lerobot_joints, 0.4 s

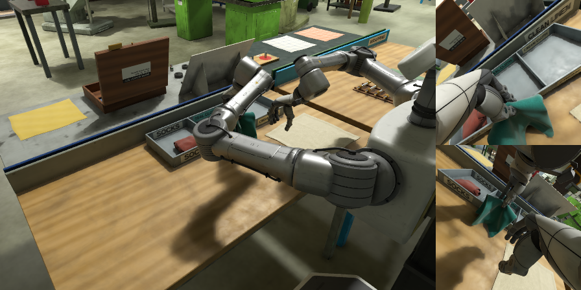R joints 80 50 -60 124 -122 97 -95, 522 -74 122, 2 0 -100, 100 -1 2, 50, tips 13 18 134, 25 84 135, 7 84 135, -11 84 132. L joints 77 30 -59 95 57 -95 73, 693 -4 118, -19 0 -98, -98 2 19, 3, tips 16 -35 135, 27 -53 135, 7 -56 136, -12 -52 132. Torso joints 655. Base. Camera -108 777 755, 62 -53 -58, -65 -76 -1
{"right_j1.pos": 80.2, "right_j2.pos": 49.6, "right_j3.pos": -59.5, "right_j4.pos": 123.6, "right_j5.pos": -121.7, "right_j6.pos": 97.0, "right_j7.pos": -94.5, "right_grip.pos": 48, "right_thumb_x.pos": 13.2, "right_thumb_y.pos": 17.8, "right_thumb_z.pos": 134.0, "right_index_x.pos": 25.1, "right_index_y.pos": 83.8, "right_index_z.pos": 135.2, "right_middle_x.pos": 6.7, "right_middle_y.pos": 83.7, "right_middle_z.pos": 135.1, "right_ring_x.pos": -11.4, "right_ring_y.pos": 84.4, "right_ring_z.pos": 131.7, "left_j1.pos": 77.5, "left_j2.pos": 29.5, "left_j3.pos": -59.3, "left_j4.pos": 95.1, "left_j5.pos": 57.3, "left_j6.pos": -94.6, "left_j7.pos": 73.2, "left_grip.pos": 3, "left_thumb_x.pos": 16.0, "left_thumb_y.pos": -35.4, "left_thumb_z.pos": 135.1, "left_index_x.pos": 26.9, "left_index_y.pos": -52.9, "left_index_z.pos": 135.4, "left_middle_x.pos": 7.0, "left_middle_y.pos": -55.7, "left_middle_z.pos": 135.6, "left_ring_x.pos": -11.6, "left_ring_y.pos": -51.5, "left_ring_z.pos": 131.9, "t1.pos": 654.8, "forward.pos": 0.0, "left.pos": 0.0, "turn_left.pos": 0.0}

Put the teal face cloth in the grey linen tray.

{"right_j1.pos": 80.2, "right_j2.pos": 49.6, "right_j3.pos": -59.5, "right_j4.pos": 123.6, "right_j5.pos": -121.7, "right_j6.pos": 97.0, "right_j7.pos": -94.5, "right_grip.pos": 48, "right_thumb_x.pos": 12.9, "right_thumb_y.pos": 18.0, "right_thumb_z.pos": 134.0, "right_index_x.pos": 25.0, "right_index_y.pos": 84.2, "right_index_z.pos": 134.9, "right_middle_x.pos": 6.9, "right_middle_y.pos": 84.0, "right_middle_z.pos": 135.5, "right_ring_x.pos": -11.4, "right_ring_y.pos": 84.5, "right_ring_z.pos": 131.7, "left_j1.pos": 77.4, "left_j2.pos": 28.3, "left_j3.pos": -60.1, "left_j4.pos": 90.6, "left_j5.pos": 56.3, "left_j6.pos": -92.0, "left_j7.pos": 70.8, "left_grip.pos": 0, "left_thumb_x.pos": 20.0, "left_thumb_y.pos": -66.5, "left_thumb_z.pos": 123.0, "left_index_x.pos": 21.1, "left_index_y.pos": -38.4, "left_index_z.pos": 128.8, "left_middle_x.pos": 6.0, "left_middle_y.pos": -46.2, "left_middle_z.pos": 131.4, "left_ring_x.pos": -11.5, "left_ring_y.pos": -51.2, "left_ring_z.pos": 131.7, "t1.pos": 654.8, "forward.pos": 0.0, "left.pos": -0.2, "turn_left.pos": 0.0}
